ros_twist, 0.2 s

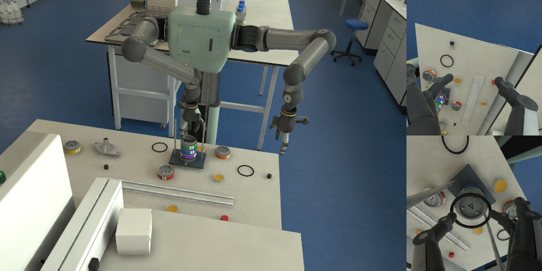R 309 18 176, -2 1 -100, -83 55 2, 61, tips 0 -43 145, 23 80 145, 0 35 146, -23 79 145. L 484 428 312, -2 -1 -100, 98 18 -2, 80, tips 0 49 145, 23 -102 129, 0 -48 146, -23 -103 129. Base. Camera 1697 246 1162, -81 -9 -58, -16 98 7

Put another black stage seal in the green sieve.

right_twist: {linear: {x: 0.002, y: 0.002, z: -0.016}, angular: {x: 0.00, y: 0.00, z: 0.00}}
right_gripper: {position: 0.046}
right_thumb: {thumb_x: 0.000, thumb_y: 0.000, thumb_z: 0.000}
right_index: {index_x: 0.000, index_y: 0.000, index_z: 0.000}
right_middle: {middle_x: 0.000, middle_y: 0.000, middle_z: 0.000}
right_ring: {ring_x: 0.000, ring_y: 0.000, ring_z: 0.000}
left_twist: {linear: {x: 0.000, y: 0.000, z: 0.000}, angular: {x: 0.00, y: 0.00, z: 0.00}}
left_gripper: {position: 0.080}
left_thumb: {thumb_x: 0.000, thumb_y: 0.000, thumb_z: 0.000}
left_index: {index_x: 0.000, index_y: 0.000, index_z: 0.000}
left_middle: {middle_x: 0.000, middle_y: 0.000, middle_z: 0.000}
left_ring: {ring_x: 0.000, ring_y: 0.000, ring_z: 0.000}
cmd_vel: {linear: {x: 0.000, y: 0.000}, angular: {z: 0.00}}
